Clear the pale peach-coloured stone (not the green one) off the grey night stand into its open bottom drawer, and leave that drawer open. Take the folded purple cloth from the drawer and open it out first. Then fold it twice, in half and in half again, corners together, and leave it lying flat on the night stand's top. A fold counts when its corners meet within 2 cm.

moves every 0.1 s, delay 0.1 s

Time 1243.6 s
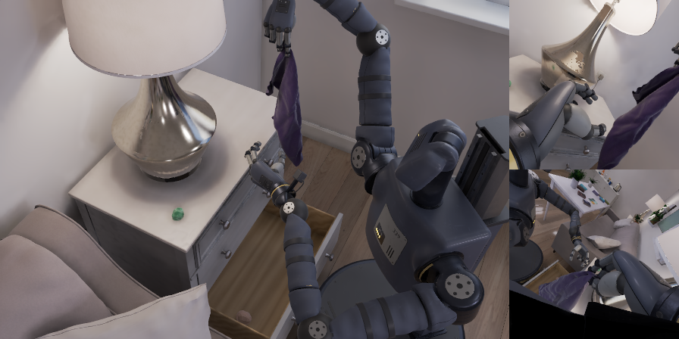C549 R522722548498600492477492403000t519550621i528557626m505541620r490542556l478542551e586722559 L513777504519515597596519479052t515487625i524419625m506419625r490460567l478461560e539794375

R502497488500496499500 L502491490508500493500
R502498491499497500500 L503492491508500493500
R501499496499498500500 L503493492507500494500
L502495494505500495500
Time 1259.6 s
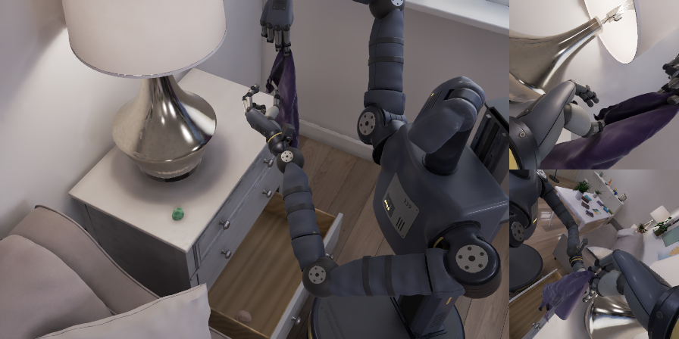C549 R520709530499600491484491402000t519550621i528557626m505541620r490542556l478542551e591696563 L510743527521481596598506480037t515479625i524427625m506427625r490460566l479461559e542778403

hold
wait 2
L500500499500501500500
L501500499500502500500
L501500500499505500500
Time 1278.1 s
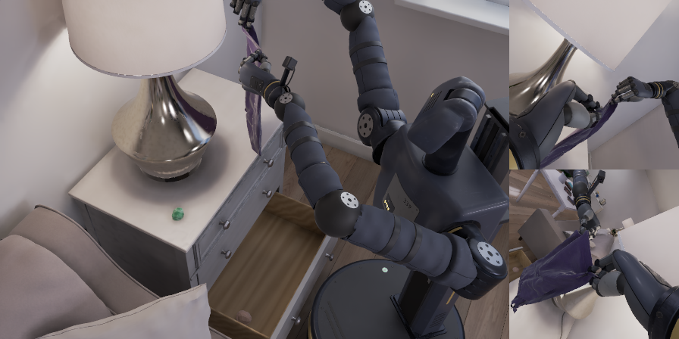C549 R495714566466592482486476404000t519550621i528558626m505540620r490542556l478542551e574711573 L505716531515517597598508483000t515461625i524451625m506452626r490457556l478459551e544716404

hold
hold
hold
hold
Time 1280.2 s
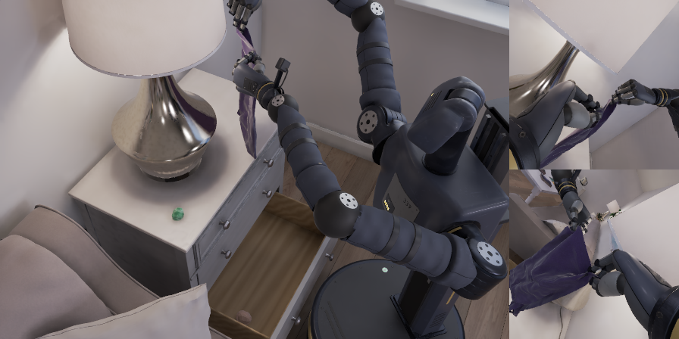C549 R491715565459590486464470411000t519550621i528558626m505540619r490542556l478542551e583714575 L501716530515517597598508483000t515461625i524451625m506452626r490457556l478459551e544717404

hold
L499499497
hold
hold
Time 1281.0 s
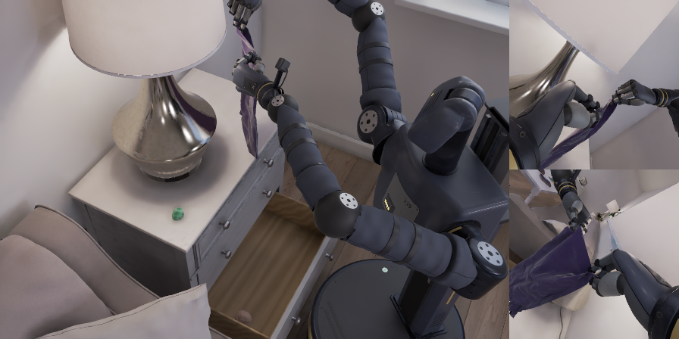C549 R492715565459590486464470412000t519550621i529558626m505540619r490542556l478542551e583714575 L501716530515517597598508483000t515461625i524451625m506452626r490457556l478459551e543717403

hold
hold
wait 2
R499502499499500500500 L499500497501500500500
R499504497497500499500e498508503 L498502497502500500500
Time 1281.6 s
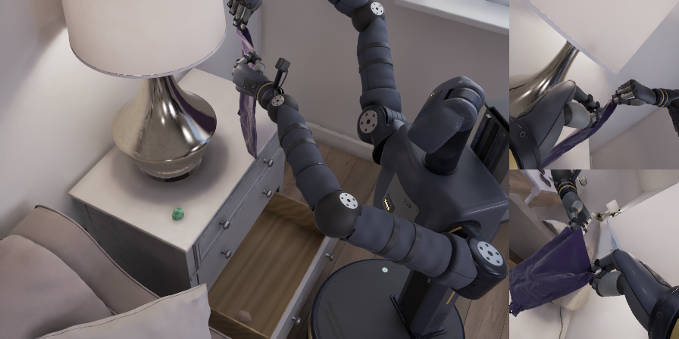C549 R492715565459590486464470412000t519550621i529558626m505540619r490542556l478542551e583714575 L501716530515517597598508483000t515461625i524451625m506452626r490457556l478459551e543717403

R497508498494499499500 L496504497503500500500
R494511499491499499500 L493506496503499500500
R490513499489498498500 L490507495503499500500
R488511498488498497500 L487508494503499499500
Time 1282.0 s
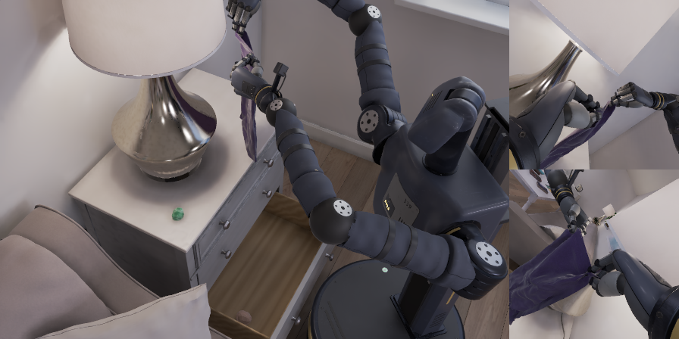C549 R490718563460589477465462414000t519550621i528557626m505540619r490542556l478542551e581719577 L499717529514514598598509484000t515461625i524451625m506452626r490457556l478459551e541722403

R485509497487498497500 L484506493503499499500
R483507496488498497500 L482505493503499500500
R484507495489499496500 L481504493503500500500
R485506495491499495500 L482504492503500500500
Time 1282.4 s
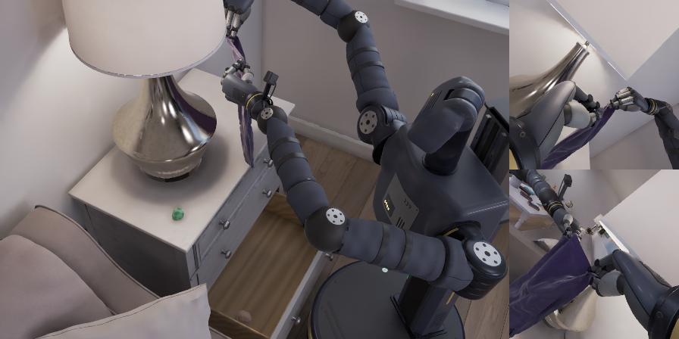C549 R484722562465585460467448421000t519550621i528557626m505540619r490542556l478542551e573725578 L493720527513511599599509486000t515461625i524451625m506452626r490457556l478459551e539728403

R487504496493499495500 L485503492
R489504496494499495500 L487503493502500500500
R493503497496500497500 L491501495
R496501498498500498500 L495501497
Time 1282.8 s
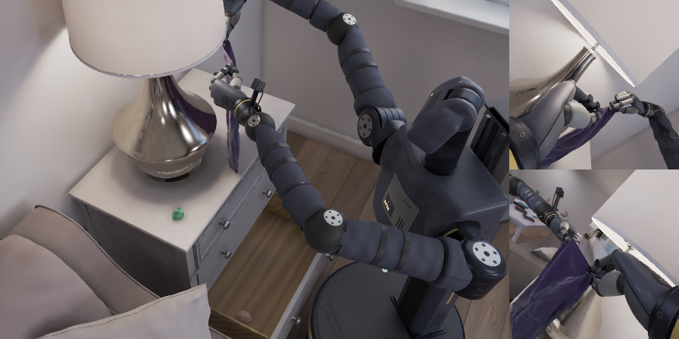C549 R479724559472582449464442427000t519550621i528557626m505540620r490542556l478542551e566726577 L486722524513508599599509487000t515461625i524451625m506452626r490457556l478459551e539730403

L498500498
R500500499
hold
hold
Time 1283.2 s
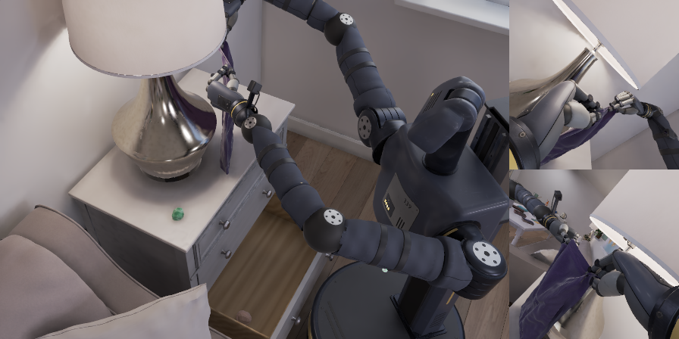C549 R477725559473581448463442428000t519550621i528557626m505540620r490542556l478542551e565725576 L484722524513508599599509487000t515461625i524451625m506452626r490457556l478459551e539730403

R500499500
hold
hold
hold
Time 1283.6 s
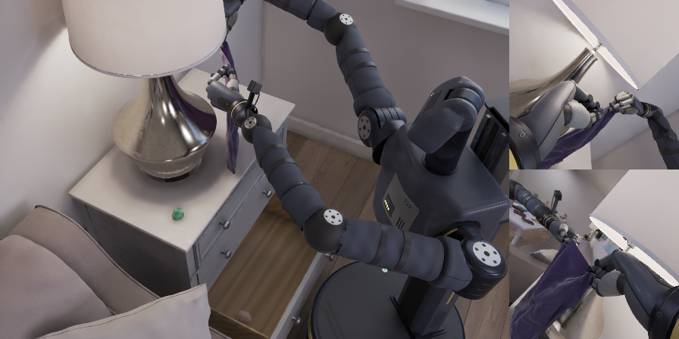C549 R477725559473581448463442428000t519550621i528557626m505540620r490542556l478542551e565725576 L484722524513508599599509487000t515461625i524451625m506452626r490457556l478459551e539730403

hold
hold
hold
hold
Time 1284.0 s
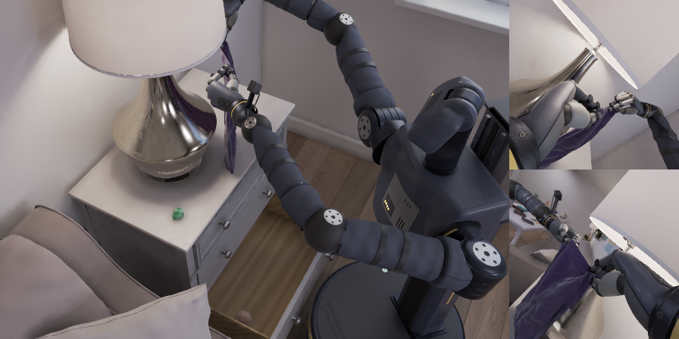C549 R477725559473581448463442428000t519550621i528557626m505540620r490542556l478542551e565725576 L484722524513508599599509487000t515461625i524451625m506452626r490457556l478459551e539730403

hold
hold
hold
hold
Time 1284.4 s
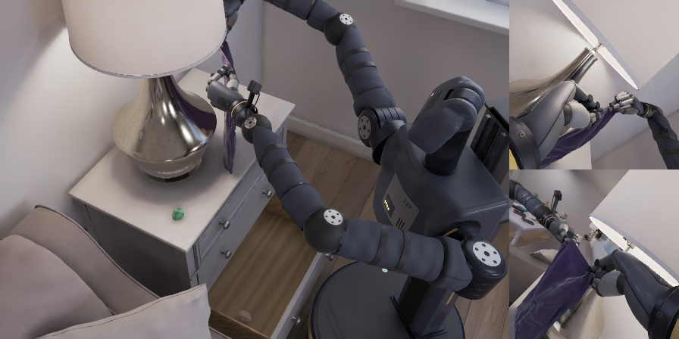C549 R477725559473581448463442428000t519550621i528557626m505540620r490542556l478542551e565725576 L484722524513508599599509487000t515461625i524451625m506452626r490457556l478459551e539730403

hold
hold
hold
hold
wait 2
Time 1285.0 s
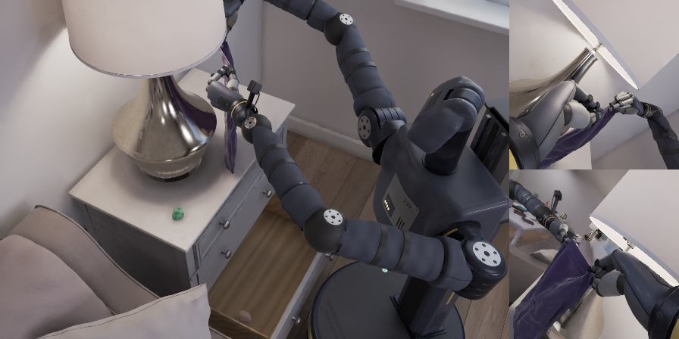C549 R477725559473581448463442428000t519550621i528557626m505540620r490542556l478542551e565725576 L484722524513508599599509487000t515461625i524452625m506452626r490457556l478459551e539730403

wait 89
R501501497501500499500 L500502499
R502502496503500499500 L501504499500500499500
R502504497507500499500 L503507500499500499500
R503506498510500499500 L504509501
R504508499512500498500 L506512502499500500500
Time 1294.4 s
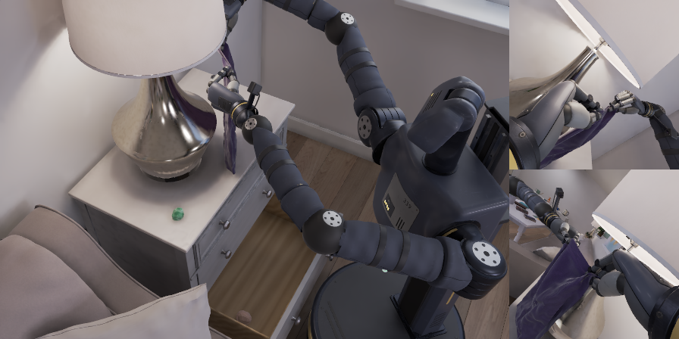C549 R478726558474584452463446425000t519550621i528557626m505540620r490542556l478542551e566724576 L485724524512508599599508487000t515461625i524452625m506452626r490457556l478459551e539731403

R505510500512500498500 L508513503498501500500e499506498
R507510501512500498500 L510512503e499506497
R509510502512500498500 L512512504499501501500e498511498
R511509502511499499500 L513512504499501501500e498513498
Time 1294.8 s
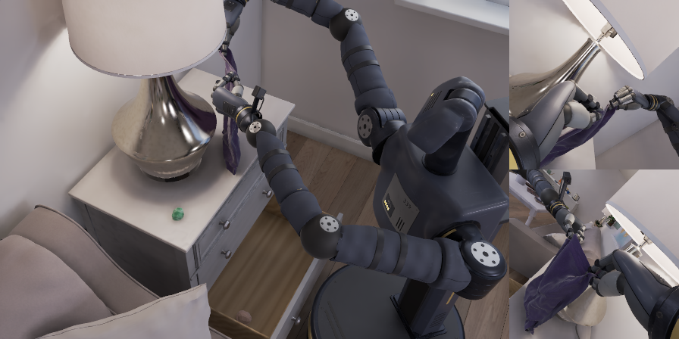C549 R480731559477592469461462416000t519550620i528557626m505540620r490542556l478542551e568720576 L488730525513510599599508486000t514461625i524452625m506452626r490457556l478459551e538735402

R511509502509499499500 L513511504499501500500e498514499
R512509502509499498500 L514510504499500500500
R513509503509499498500 L514510504499500500500
R513509503507498499500 L514510504
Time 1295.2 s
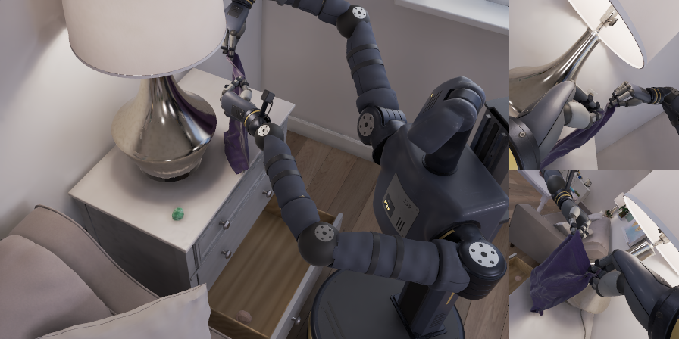C549 R485736561479596483461476411000t519550620i528557626m505540620r490542556l478542551e574718576 L494735527514512598599508485000t514461625i524452625m506452626r490457556l478459551e537741402

R512510503505498499500 L514511504499501500500
R512511503504499499500 L513511505
R512511503504498500500 L512511504499501500500
R512511503503498500500 L513511504
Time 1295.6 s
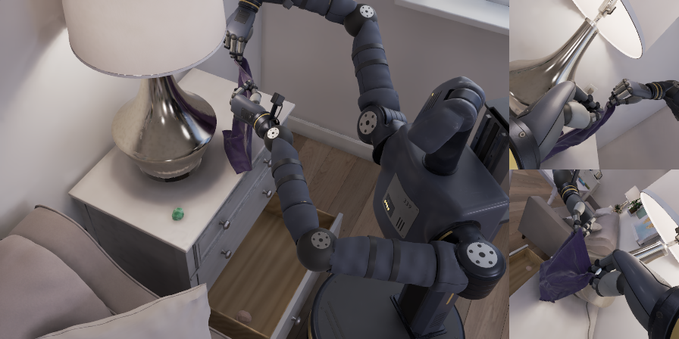C549 R490740562481598491463484408000t519550620i528557626m505540620r490542556l478542551e579718576 L500740529514513598598508484000t515461625i524452625m506452626r490457556l478459551e537747402

R513511503503498499500 L512512503499501501500
R513511503503498499500 L513512504
R512512503503498500500 L512512504499501500500e501510500
R512512503503498500500 L512512504e501508500
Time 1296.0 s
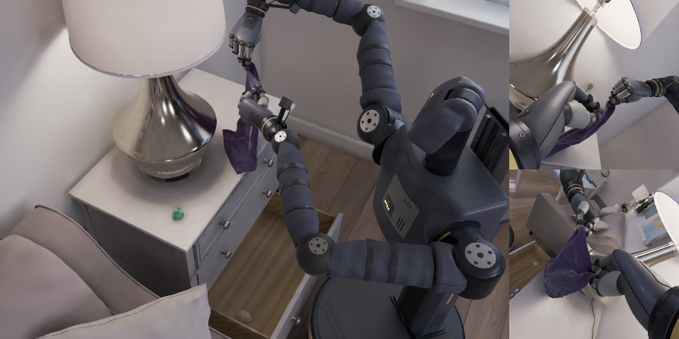C549 R496745564481598495466489407000t519550620i528557626m505540620r490542556l478542551e584718577 L505745531516515598598508483000t514461625i524452625m506452626r490457556l478459551e537753403

R512512503503498499500 L511512503
R510511503503499499500 L510511502499501500500
R508509502502499500500e508503501 L508509502
R506506501502499500500e505504501 L506506501
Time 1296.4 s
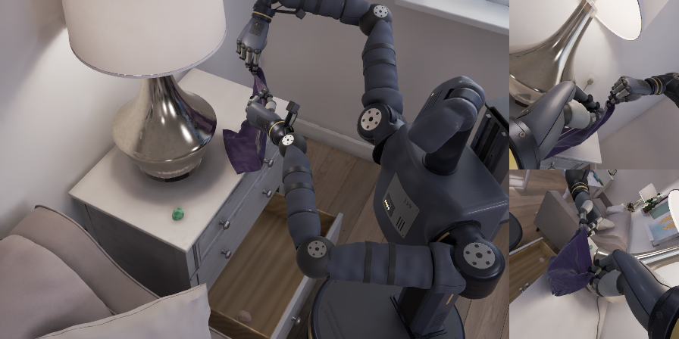C549 R501751566482598499468493405000t519550620i528557626m505540620r490542556l478542551e589718577 L510750533517516597598508482000t515461625i524452625m506452626r490457556l478459551e537757404

R503503501e502501500 L504504501
R501501501
hold
hold
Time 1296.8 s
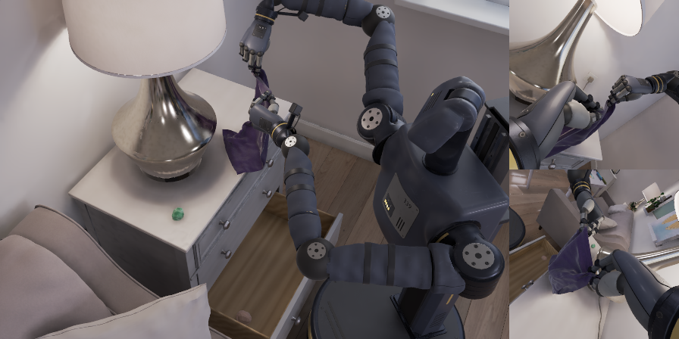C549 R503753566482598500469495405000t519550620i528557626m505540620r490542556l478542551e591719577 L512752533517516597598508482000t514461625i524452625m506452626r490457556l478459551e537759404

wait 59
R500497499 L500497499
R500493498 L500494499
R499488498499499500500 L499488499
R498483499 L498483498501500500500
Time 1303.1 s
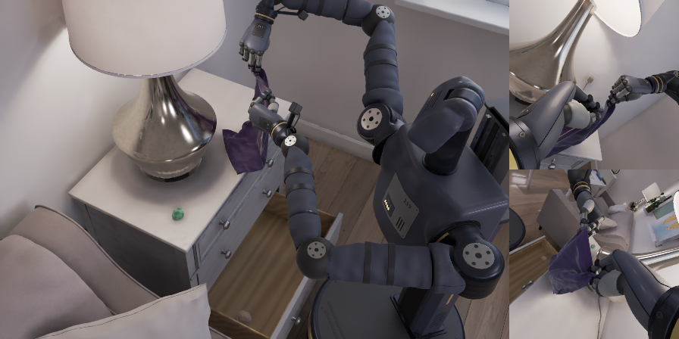C549 R503751566482598500469495405000t519550620i528557626m505540620r490542556l478542551e591719577 L512751533517516597598508481000t514461625i524452625m506452626r490457556l478459551e537758404

R497478499499499501500 L497479498
R497473498499499501500 L496475497501500500500e498478498
R498471498e493498498 L497473497502501500500e499476497
R499470498499499500500e491492497 L497473497e500477498
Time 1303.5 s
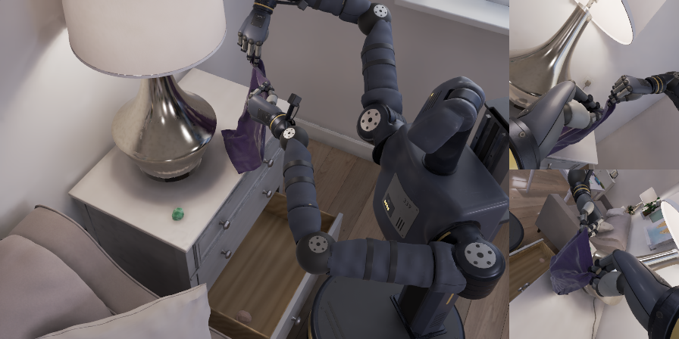C549 R501742565481598498471493405000t519550620i528557626m505540620r490542556l478542551e587717576 L510742533517515597598508481000t514461625i524452625m506452626r490457556l478459551e537751403

R499470499498498501500e492489495 L497472497501500500500e501470497
R501470499497498502500 L498471497e503466497
R502469498497499502500 L498470497501500500500e504469499
R502469498497499502500 L499470497e505472498
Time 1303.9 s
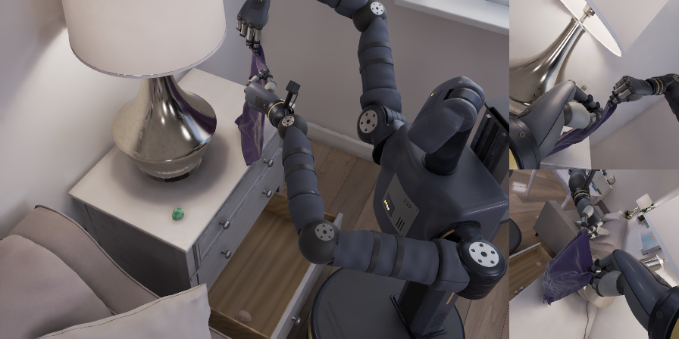C549 R501728565480598495473489404000t519550620i528557626m505540620r490542556l478542551e584713575 L509730532518514597598508481000t514461625i524452625m506452626r490457556l478459551e537738402

R502470498497498503500 L499474496501500500500e505476498
R503472498497498502500 L499479496
R504475496498498501500 L499488496502501500500
R505477493499498500500 L500497495503502499500
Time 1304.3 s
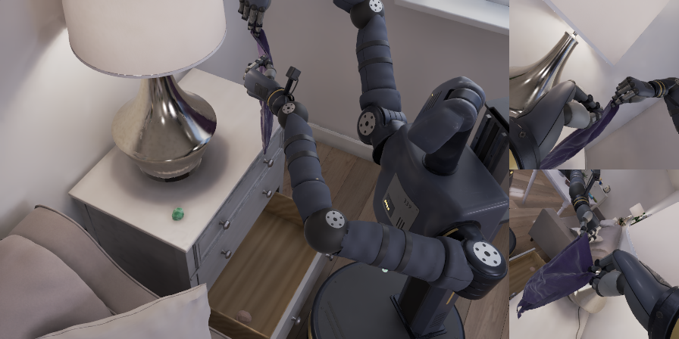C549 R502715564477597490476484404000t519550620i528557626m505540620r490542556l478542551e581709572 L509718530518512598598508481000t514461625i524452625m506452626r490457556l478459551e540727402

R509478488500498498500 L501503493504504498500
R513478484501498497500 L503505492505505498500
R516480480501498497500 L504508491505505498500
R517483477501498497500 L504509491504505499500
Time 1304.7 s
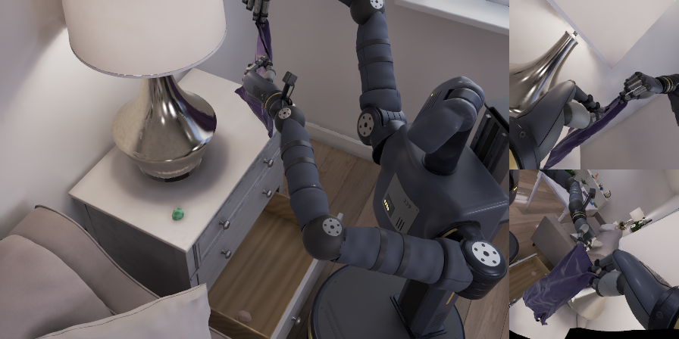C549 R506705559479597489478484404000t519550620i528557626m505540620r490542556l478542551e580703568 L509718528523506597597507476000t514461625i524452625m506452626r490457556l478459551e538732399

R516486476500498496500 L503509492504505499500
R514489476500498495500 L503509494505505498500
R513492475501498495500 L502508495504505498500
R513494474501497495500 L502508495504505498500
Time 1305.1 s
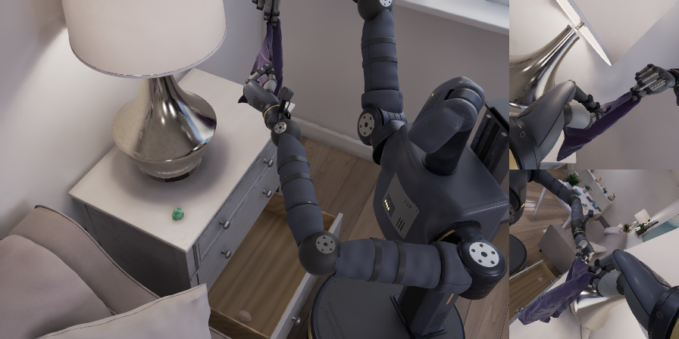C549 R513699549485598489480486403000t519550620i528557626m505540620r490542556l478542551e584698565 L511722524530499595595507470000t514461625i524452625m506451626r490457556l478459551e537741395

R512496473501497494500 L503509495504504498500
R511498472501498494500 L502510496504504499500
R508501475500498495500 L501509497503504499500
R507502480500498496500 L501507498502503499500
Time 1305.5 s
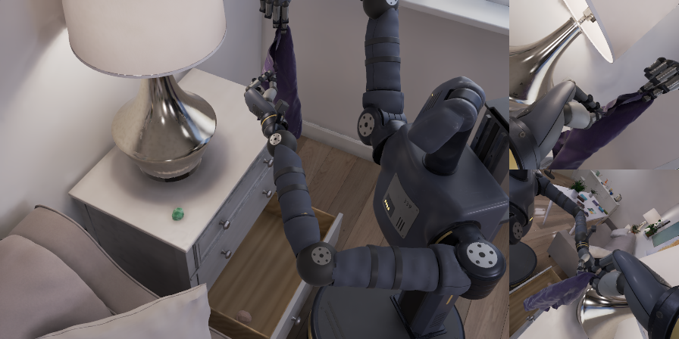C549 R518697537494599491483490402000t519550620i528557626m505540620r490542556l478542551e587694562 L512726522537493593593507464000t514461625i524452625m506451626r490457556l478459551e536748393

R505502486 L501505499502502499500
R503502491500500499500 L501503500
R501501496500500499500
hold
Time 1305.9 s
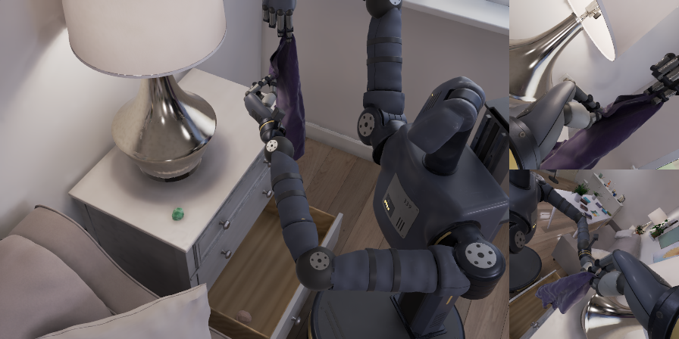C549 R521698530498600491485491402000t519550620i528557626m505540620r490542556l478542551e588693561 L513728522539489591592506461000t514461625i524452625m506451626r490457556l478459551e536751393

hold
hold
hold
hold
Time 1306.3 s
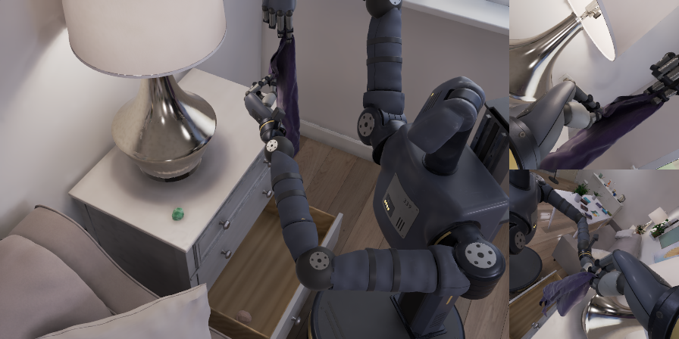C549 R521698530499600491484491402000t519550620i528557626m505540620r490542556l478542551e588693561 L513728522539490591592506461000t514461625i524452625m506451626r490457556l478459551e536751393

hold
hold
hold
L500500499
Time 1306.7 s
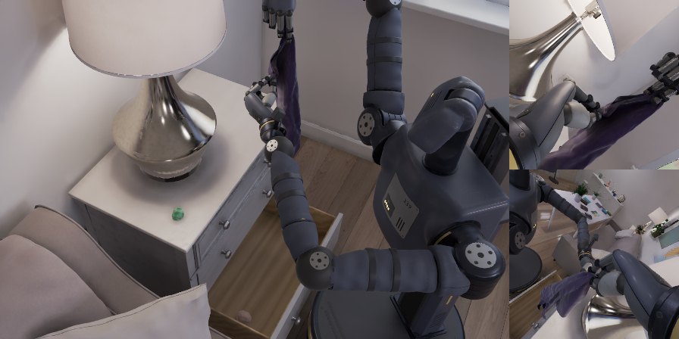C549 R521698530499600491484491402000t519550620i528557626m505540620r490542556l478542551e588693561 L513728522539490591592506461000t514461625i524452625m506451626r490457556l478459551e536751393

hold
hold
hold
hold
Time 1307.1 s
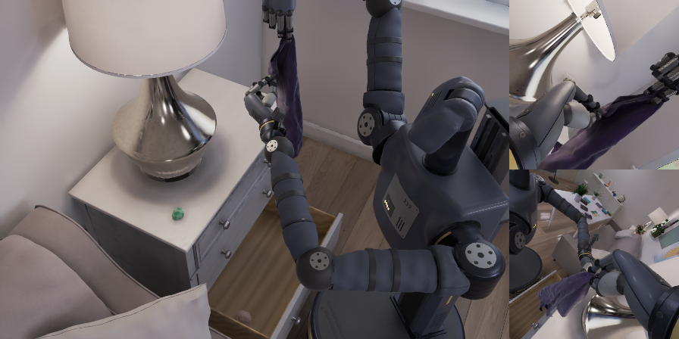C549 R521698530499600491484491402000t519550620i528557626m505540620r490542556l478542551e588693561 L513728522539490591592506461000t514461625i524452625m506451626r490457556l478459551e536751393

hold
hold
hold
hold
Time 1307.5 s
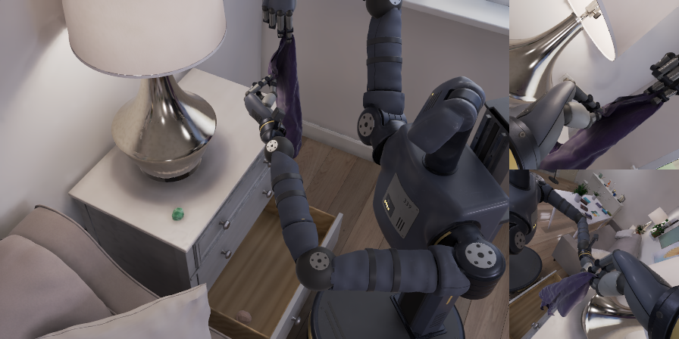C549 R521698530499600491484491402000t519550620i528557626m505540620r490542556l478542551e588693561 L513728522539490591592506461000t514461625i524452625m506451626r490457556l478459551e536751393

hold
hold
hold
hold
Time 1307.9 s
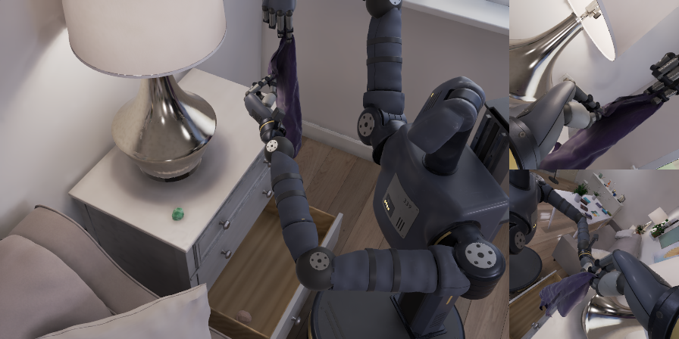C549 R521698530499600491484491402000t519550620i528557626m505540620r490542556l478542551e588693561 L513728522539490591592506461000t514461625i524452625m506451626r490457556l478459551e536751393

hold
hold
hold
hold
hold
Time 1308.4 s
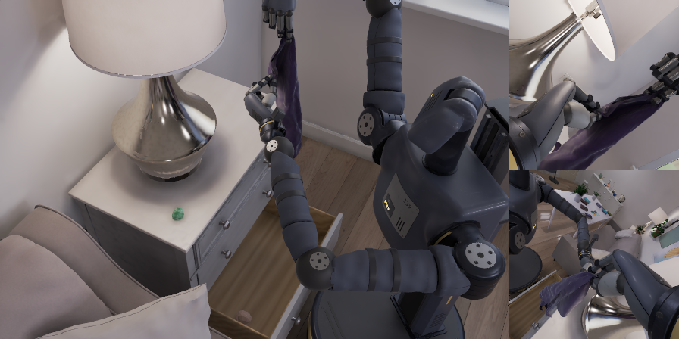C549 R521698530499600491484491402000t519550620i528557626m505540620r490542556l478542551e588693561 L513728522539490591592506461000t514461625i524452625m506451626r490457556l478459551e536751393

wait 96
L500502500t505469484i495514493m498515490
L500504500t502487494i499500499m500500496r500500503l501501502
L500505500t501510499i501481501m500486498r500504505l501502506
L501505500t501521501i501475501m500476500r500503509l500501505
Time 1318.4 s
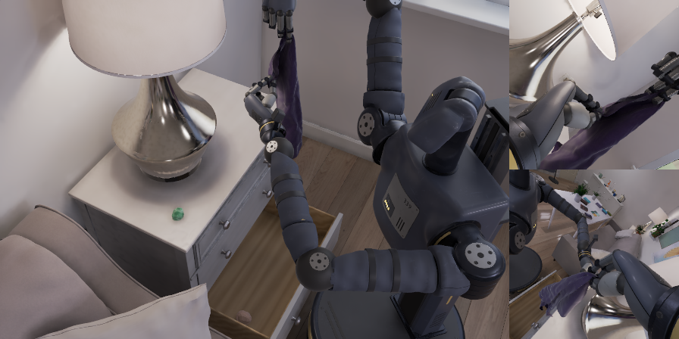C549 R521698530499600491484491402000t519550620i528557626m505540620r490542556l478542551e588693561 L512729522539489591592506461000t514460624i523451625m506450626r490457557l479459551e536752393

L501505500t500526501i500477499m499476500l500501503
L500503500t500515501i499487500m500486501l500500502
L500502500t500504500i499496500m500496500
L500501499l500500502
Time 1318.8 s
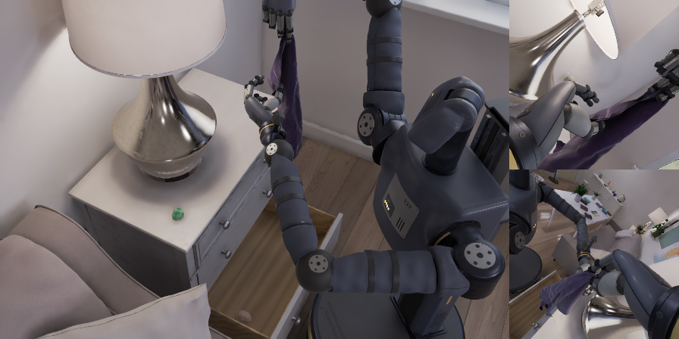C549 R521698530499600491484491402000t519550620i528557626m505540620r490542556l478542551e588693561 L513731522539489591592506461042t515482624i524425625m506424625r490460565l479461557e536754393

L499501496r500500501l500500502
L497501491
L494502485
L492503479
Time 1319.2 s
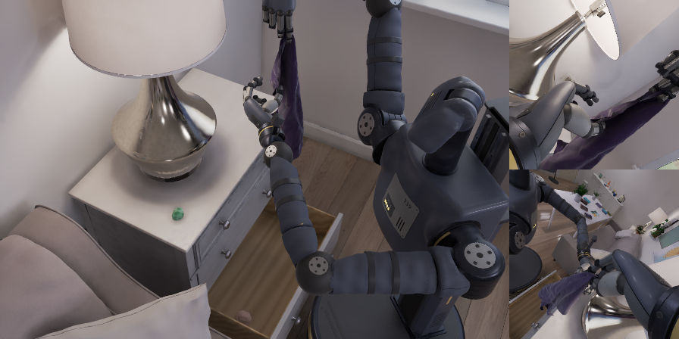C549 R521698530499600491484491402000t519550620i528557626m505540620r490542556l478542551e588693561 L512732520539490591592506461042t515482625i523425626m506424625r490460566l478461559e536754391

L489504474
L488505472
L492503482
hold
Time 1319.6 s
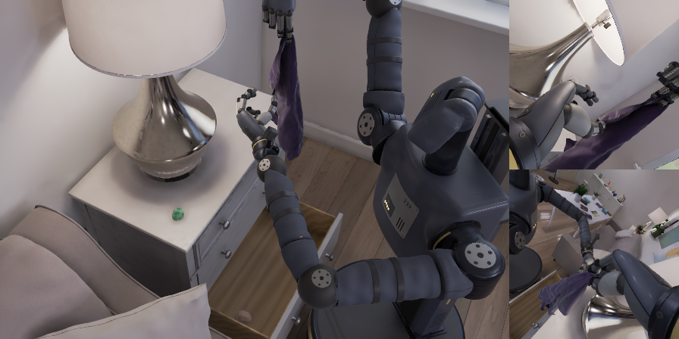C549 R521698530499600491484491402000t519550620i528557626m505540620r490542556l478542551e588693561 L507734509539489591592506461042t515482625i523425626m506424625r490460566l478461559e537752382

hold
hold
L500500499
hold
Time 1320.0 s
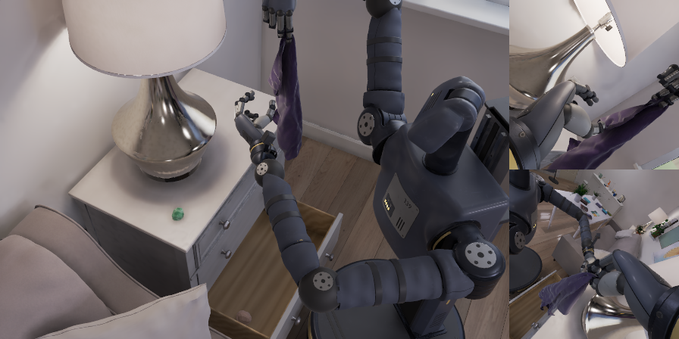C549 R521698530499600491484491402000t519550620i528557626m505540620r490542556l478542551e588693561 L507734508539490591592506461042t515482625i523425626m506424625r490460566l478461559e537752381

hold
hold
hold
hold
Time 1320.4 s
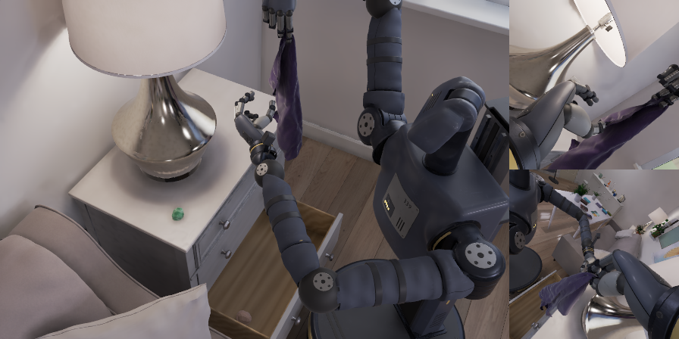C549 R521698530499600491484491402000t519550620i528557626m505540620r490542556l478542551e588693561 L507734508539490591592506461042t515482625i523425626m506424625r490460566l478461559e537752381

hold
hold
hold
hold
hold
